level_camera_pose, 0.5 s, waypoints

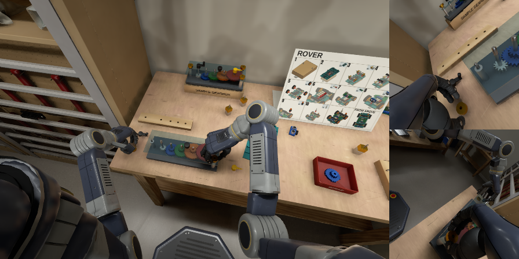R 74 596 290, 0 100 0, -99 0 -14, 17, tips 15 32 124, 23 63 125, 6 64 125, -11 43 55, -22 42 51. L -258 651 371, 0 100 0, -21 0 -98, 34, tips 15 -23 125, 24 -71 125, 6 -72 126, -10 -40 66, -21 -39 60. Base. Head 12 55. Camera 684, 0 82 57, 100 0 0
R519649322500600500401500486017t500500500i500500500m500500500r500500500l500500500 L435663343500600500479500402034t500500500i500500500m500500500r500500500l500500500 B500500500 E500500

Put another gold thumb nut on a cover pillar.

R518650323500600500401500487002t500517494i499491497m500489495r501499500
